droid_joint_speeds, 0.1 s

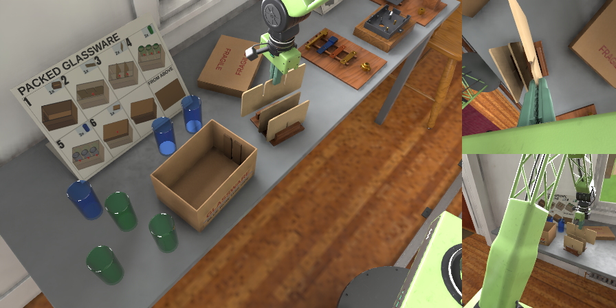R joints 13 29 114 1 37 -83, 730 -152 146, 1 0 -100, 94 -35 0, 3. Torso joints 555. Base. Camera 390 540 907, 32 -46 -83, -81 -59 1

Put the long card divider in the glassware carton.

[0.01, -0.06, -0.05, 0.00, 0.12, -0.01, 1.00, 0.000, 0.000, 0.000, 0.00]
